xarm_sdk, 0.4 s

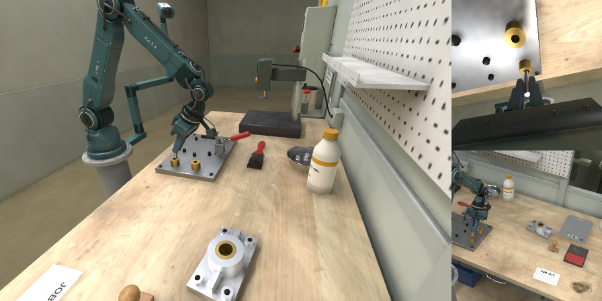R 307 1 90, -48 0 -88, 0 -100 0, 11. Camera 653 -563 413, -26 85 -47, 96 29 -2
arm.set_servo_cartesian([306.9, 0.5, 89.8, 179.9, 28.8, -0.1])
arm.set_gripper_position(86)

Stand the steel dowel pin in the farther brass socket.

arm.set_servo_cartesian([302.4, -0.3, 90.6, 179.8, 30.8, -0.1])
arm.set_gripper_position(0)
